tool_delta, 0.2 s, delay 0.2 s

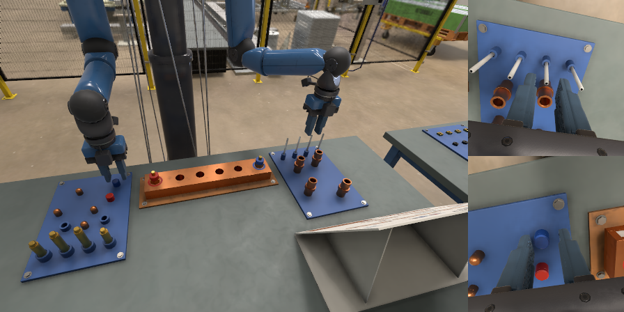R -318 502 478, 0 100 0, 96 0 26, 32. L 287 427 644, 0 100 0, 96 0 26, 26. Base. Camera 539, 3 65 76, 100 -5 0

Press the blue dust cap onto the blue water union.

R496494521 L500500500500500500500
